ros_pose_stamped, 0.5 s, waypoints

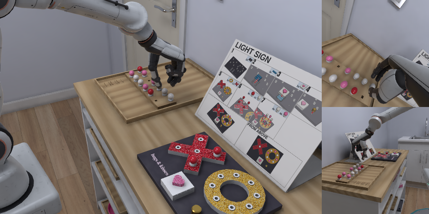R 683 55 92, -1 0 -100, 99 -17 -1, 31, tips 21 41 176, 34 93 178, 9 93 178, -14 57 94, -30 55 84. Base. Camera 51 -742 639, 51 67 -54, 79 -61 0
pose: {position: {x: 0.6831, y: 0.0546, z: 0.0921}, orientation: {x: -0.765, y: -0.644, z: 0.007, w: 0.002}}
gripper: {position: 0.0306}
thumb: {thumb_x: 0.0210, thumb_y: 0.0406, thumb_z: 0.1763}
index: {index_x: 0.0336, index_y: 0.0926, index_z: 0.1781}
middle: {middle_x: 0.0089, middle_y: 0.0926, middle_z: 0.1780}
ring: {ring_x: -0.0138, ring_y: 0.0574, ring_z: 0.0938}
little: {little_x: -0.0302, little_y: 0.0555, little_z: 0.0844}
base: {forward: 0.0000, left: 0.0000, turn_left: 0.000}

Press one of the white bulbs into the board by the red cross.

pose: {position: {x: 0.6962, y: 0.0776, z: 0.0682}, orientation: {x: -0.766, y: -0.643, z: 0.001, w: 0.003}}
gripper: {position: 0.0307}
thumb: {thumb_x: 0.0211, thumb_y: 0.0405, thumb_z: 0.1763}
ring: {ring_x: -0.0139, ring_y: 0.0574, ring_z: 0.0933}
little: {little_x: -0.0300, little_y: 0.0555, little_z: 0.0845}
base: {forward: 0.0000, left: -0.0001, turn_left: 0.000}
